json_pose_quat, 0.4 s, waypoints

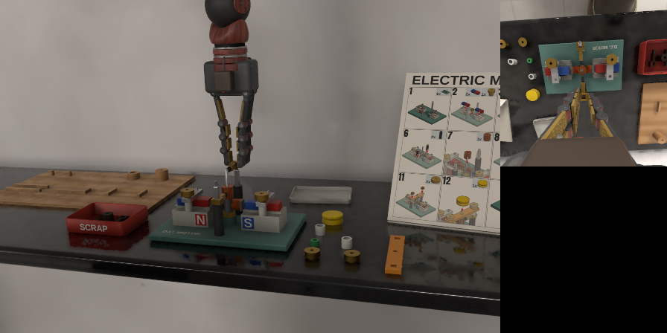R 494 -499 134, -1 0 -100, 29 96 0, 17. Camera -516 -565 376, 97 4 -26, 3 -100 -5
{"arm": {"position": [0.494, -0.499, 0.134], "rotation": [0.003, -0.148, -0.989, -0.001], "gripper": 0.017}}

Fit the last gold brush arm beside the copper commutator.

{"arm": {"position": [0.494, -0.499, 0.124], "rotation": [0.003, -0.143, -0.990, -0.001], "gripper": 0.013}}
